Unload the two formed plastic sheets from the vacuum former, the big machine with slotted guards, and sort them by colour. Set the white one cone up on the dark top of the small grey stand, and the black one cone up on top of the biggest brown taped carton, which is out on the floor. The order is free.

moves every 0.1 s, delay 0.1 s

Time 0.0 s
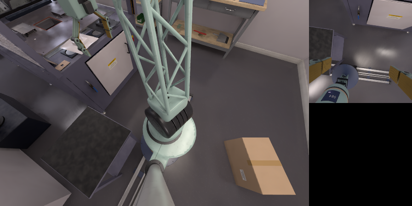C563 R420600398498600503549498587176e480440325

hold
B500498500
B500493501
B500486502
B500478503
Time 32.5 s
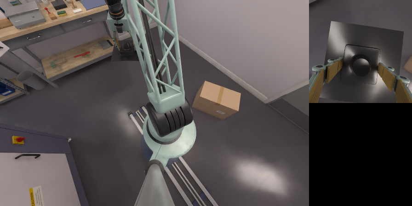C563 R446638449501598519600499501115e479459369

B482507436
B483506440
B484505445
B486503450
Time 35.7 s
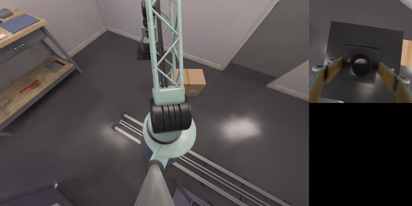C563 R495673491501598518600499499115e502491412

R541528525
R541527525502501499500
R541527525
R541527523502501499500
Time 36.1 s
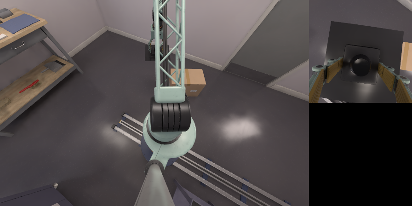C563 R514685501501598518600500498115e514504422

R542528521
R543528520502501499500
R544528519
R544528517
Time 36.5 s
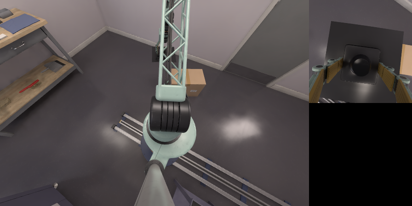C563 R532698511501598518600500498115e527517430

R545528515
R546529513502501499500
R546529511
R546529510
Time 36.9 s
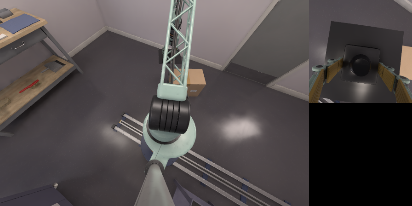C563 R552710516501598518600500497115e541531434

R546529507
R547529504502501498500
R547529502
R547529501502501499500
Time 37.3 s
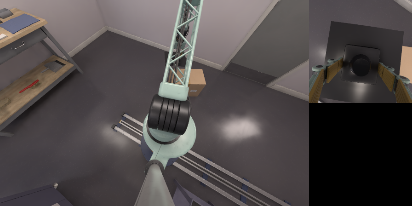C563 R572723519501598519600499496115e554545436

R548529500501501499500
R548529500
R547531501
R546533500
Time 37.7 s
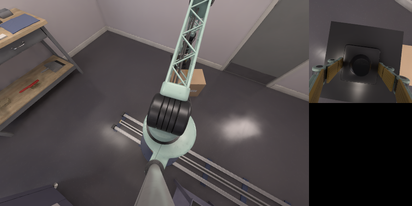C563 R593736519501598518600500496115e569560436

R543535500502501498500
R539538500
R536543500502501498500
R532546500
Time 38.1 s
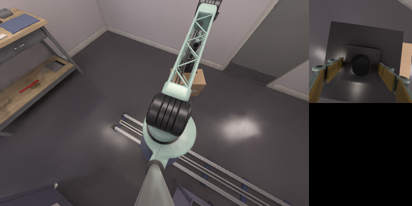C563 R611752518501598518600500495115e580579435

R527548500502501499500
R522551500
R517553500
R513554500
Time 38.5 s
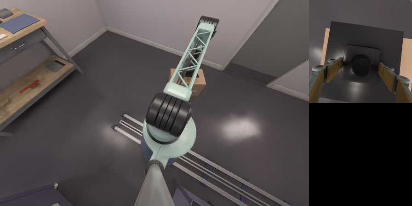C563 R622774518501598518600500495115e586605432

R508548501
R503541501
R501529502
R500520502
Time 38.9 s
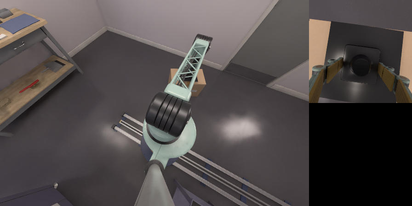C563 R626793518501598518600500494115e586626429

R499513501
R499509501
R499505500
R499504499
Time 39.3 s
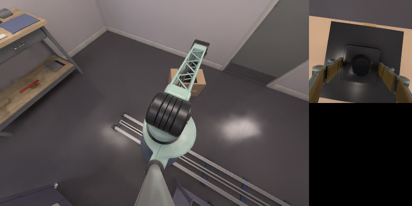C563 R626798519503598520600498494115e585629429

R499503499500500500500
hold
hold
hold
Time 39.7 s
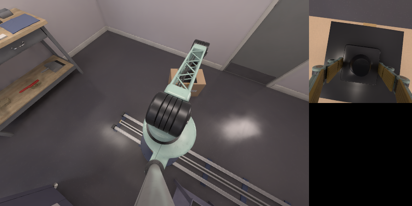C563 R626798518503598520600499494115e585629429

R499503500499500500519
hold
hold
hold
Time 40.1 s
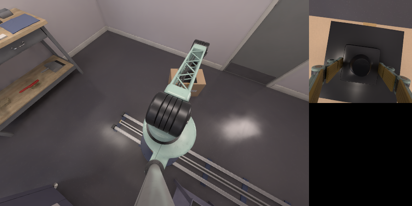C563 R626799518503598520600498494129e585630429

R500499501500499500540
R500496500500499500540
R500492500500500500533
R500482500
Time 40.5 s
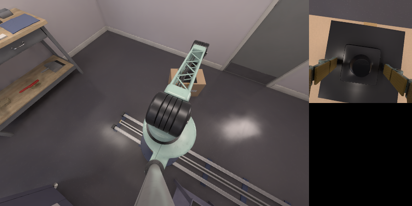C563 R625798518503598520600498495164e585628429

R500473500
R500461500
R500454500
R500450500
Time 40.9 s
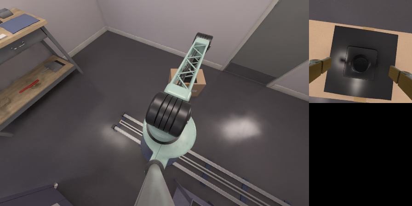C563 R625785518503598521600498494176e586609431

R500449501
R500453500
R500459500
R500470500
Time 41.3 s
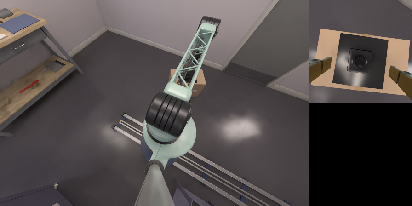C563 R626764518504598521600498494176e587588432

R500481500
R500491500
R500497500
R500500500
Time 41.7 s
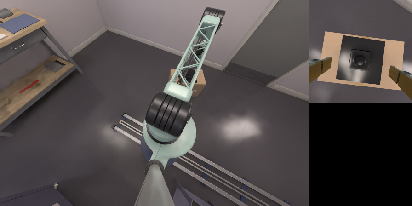C563 R626756518503598520600498494176e587584432

hold
hold
hold
hold
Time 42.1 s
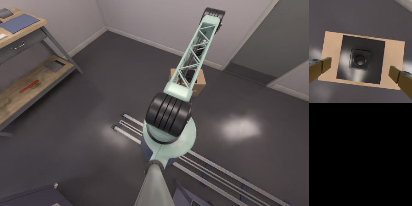C563 R626757518503598520600498494176e587584432

hold
hold
hold
hold
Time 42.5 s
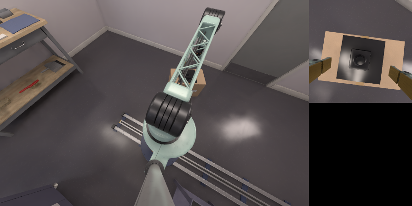C563 R626757518503598520600498494176e587584432

hold
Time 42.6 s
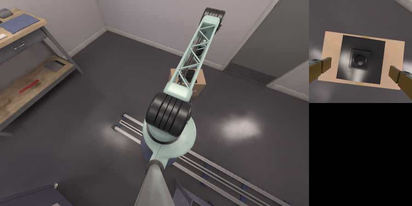C563 R626757518503598520600498494176e587584432

hold
hold
hold
hold
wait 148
done
